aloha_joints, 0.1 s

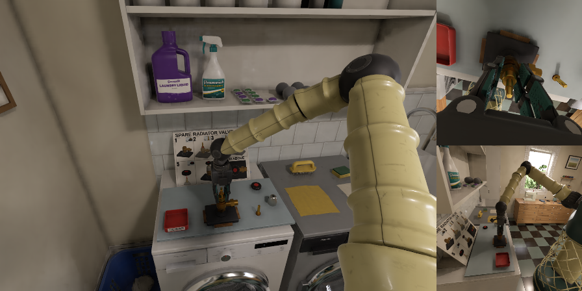R joints 133 46 19 106 114 51 56, 701 -415 135, 0 -1 -100, -40 -92 1, 30. Torso joints 734. Camera 129 -49 759, 75 -46 -49, -52 -85 0
[2.326, 0.807, 0.337, 1.846, 1.981, 0.893, 0.981, 0.26, 0.734]

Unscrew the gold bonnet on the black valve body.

[2.302, 0.854, 0.397, 1.845, 1.931, 0.941, 0.539, 0.00, 0.735]
